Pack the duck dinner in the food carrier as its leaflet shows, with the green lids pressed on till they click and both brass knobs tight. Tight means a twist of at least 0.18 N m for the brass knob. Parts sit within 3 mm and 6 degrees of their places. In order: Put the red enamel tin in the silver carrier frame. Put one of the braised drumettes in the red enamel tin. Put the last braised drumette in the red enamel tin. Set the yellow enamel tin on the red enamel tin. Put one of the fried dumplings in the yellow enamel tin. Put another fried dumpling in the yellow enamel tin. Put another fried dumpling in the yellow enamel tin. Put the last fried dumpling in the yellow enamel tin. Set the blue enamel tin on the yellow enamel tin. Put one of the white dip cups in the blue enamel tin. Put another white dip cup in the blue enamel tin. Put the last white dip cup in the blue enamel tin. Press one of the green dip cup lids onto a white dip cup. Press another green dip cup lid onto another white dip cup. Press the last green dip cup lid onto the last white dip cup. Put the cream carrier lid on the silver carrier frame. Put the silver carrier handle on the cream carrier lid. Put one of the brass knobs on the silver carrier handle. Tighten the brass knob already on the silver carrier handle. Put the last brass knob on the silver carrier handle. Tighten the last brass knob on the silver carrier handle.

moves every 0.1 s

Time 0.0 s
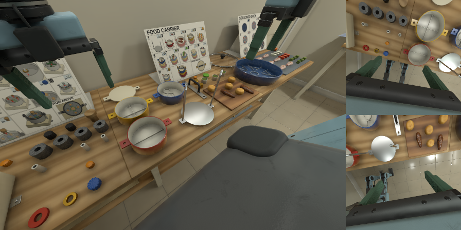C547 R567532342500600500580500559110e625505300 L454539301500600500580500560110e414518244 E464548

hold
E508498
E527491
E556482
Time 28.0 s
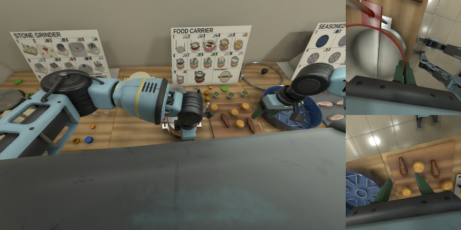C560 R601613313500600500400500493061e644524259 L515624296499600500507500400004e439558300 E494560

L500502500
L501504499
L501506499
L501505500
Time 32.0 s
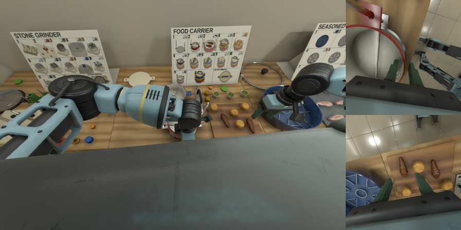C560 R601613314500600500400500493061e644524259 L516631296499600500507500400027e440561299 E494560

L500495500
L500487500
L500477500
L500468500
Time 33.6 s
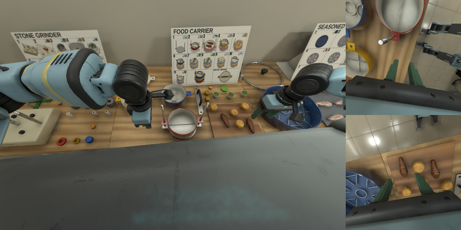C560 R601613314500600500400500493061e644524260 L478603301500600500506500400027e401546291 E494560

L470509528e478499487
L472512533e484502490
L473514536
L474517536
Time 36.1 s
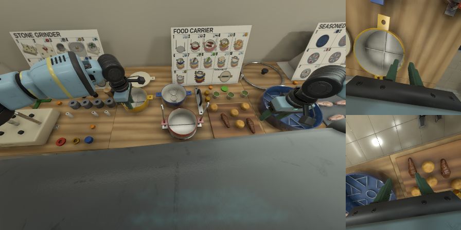C560 R609612311504600500400504499061e647527252 L451620333500600500507500400027e392551284 E494560

R508503494499501499500e504512490
R507504495e503513492
R505506496499501499500e503515493
R502505497e502516494 Le501499501
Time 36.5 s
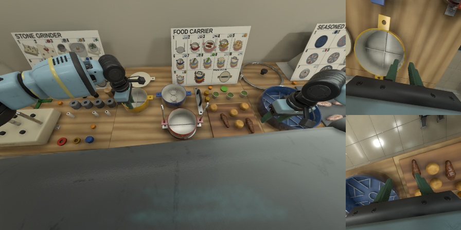C560 R612615309505600499400505500061e648534249 L450621334500600500507500400027e392552285 E494560

R499506497499500500500e502517496
R497505499500498500500e501517499
R496505500500497499500e500517500 Le499501500
R494506501499497499500e500518502
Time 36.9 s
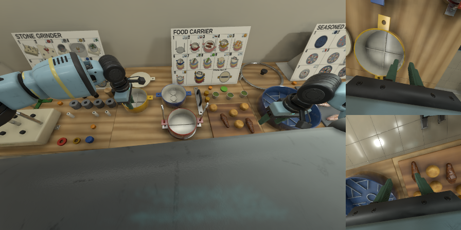C560 R610618309505600499400505497061e649540247 L451621333500600500507500400027e392551285 E494560

R492505502499497500500e498516504
R491503504500496500500e498513506
R490502505500496499500e497513508
R489503505500496499500e497513509
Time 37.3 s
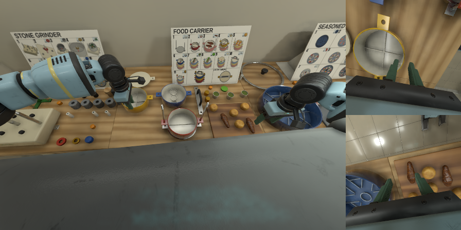C560 R607619310506600499400505492061e648547250 L451620333500600500507500400027e392551285 E494560

R490502506500495498500e497510510
R491502505500495498500e496509511
R491498507501495498500e496506510
R492500506500496498500e496506510
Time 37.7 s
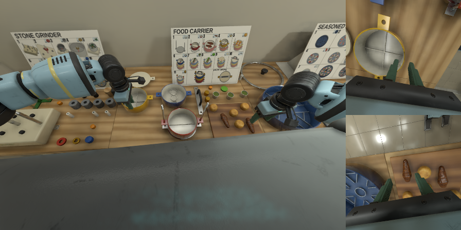C560 R602619313509600500402509484061e646551254 L450620334500600500507500400027e392552285 E494560

R493499506500496498500e497504510
R494499505500496498500e498503508
R495498504500497499500e498502507
R496498503501498499500
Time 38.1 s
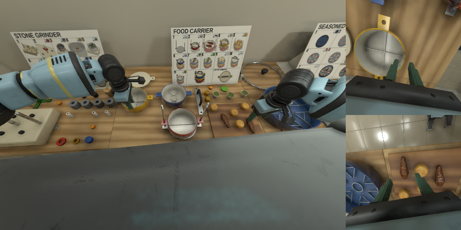C560 R600618315511599500403511479061e645552258 L451620333500600500507500400027e392551285 E494560

R498500502
R499499502500499499500
hold
hold
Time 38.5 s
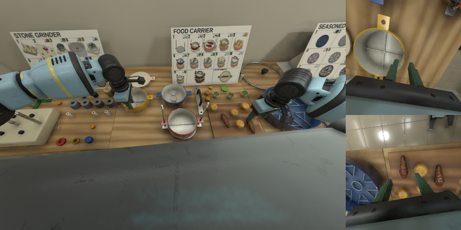C560 R599618315512599500403512478061e645552259 L451620333500600500507500400027e392551285 E494560

hold
R500503500500500501497
R500506500500500501490
R500510500
R501512500500500500492
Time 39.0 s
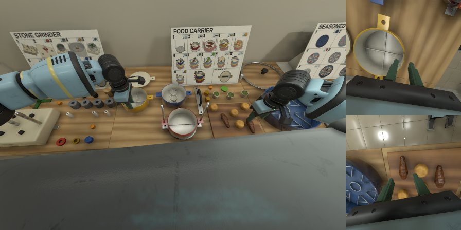C560 R599620315512599501403511478051e645553259 L451620333500600500507500400027e392551285 E494560

R501514501
R501515501500500500497
R501516500
R502516500
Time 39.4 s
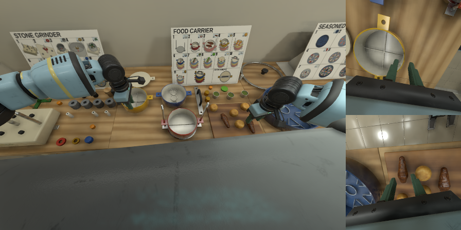C560 R600626315512599500403511478039e644555259 L451620333500600500507500400027e392551285 E494560

R502515500
R502513500
R501511500
R501507500
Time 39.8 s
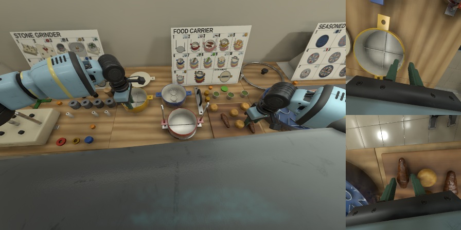C560 R601632315512599500403511478039e644557260 L451620333500600500507500400027e392551285 E494560

R501503500
hold
R500500500
hold
R500500500500500500496
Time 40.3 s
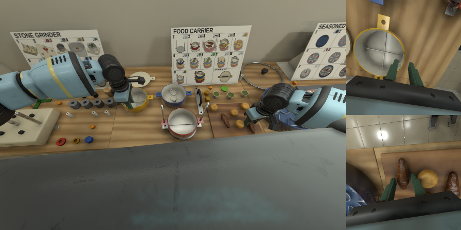C560 R601633315512599501403511478039e644557260 L451620333500600500507500400027e392551285 E494560

R501500500
R501500500500500500496
R501500500
R501500500500500500496
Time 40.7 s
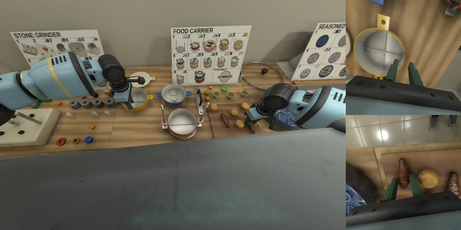C560 R601633315512599501403511478032e644557259 L451620333500600500507500400027e392551285 E494560

hold
R500500500500500500496
R500500500500500500505
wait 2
R500492500
